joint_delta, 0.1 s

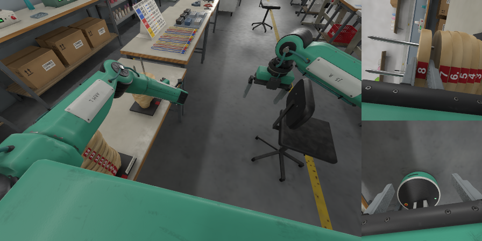R joints 82 41 -75 98 -94 101 -120, 611 -210 1054, 0 1 -100, -9 -100 -1, 110. L joints 82 13 -132 60 -149 105 43, 762 334 922, 39 92 0, 0 0 -100, 20. Torso joints 673. Base. Camera 130 16 1455, 59 13 -80, 22 -98 0

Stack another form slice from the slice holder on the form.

L501501500501500500499515 B500500500
